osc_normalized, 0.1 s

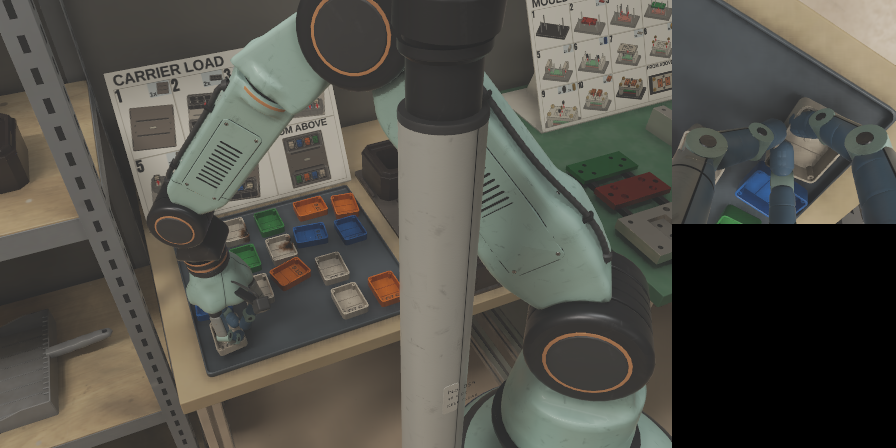R 301 318 36, 0 -15 -99, 1 99 -15, 7, tips 0 -7 145, 13 5 147, -13 6 147. Base. Camera -282 371 744, 70 -26 -67, -37 -93 -2

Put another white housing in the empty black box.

[0.003, 0.001, 0.021, 0.000, 0.000, 0.000, 0.76, 0.000, 0.000, 0.000, 0.000, 0.000, 0.000, 0.000, 0.000, 0.000, 0.000, 0.000, 0.000]
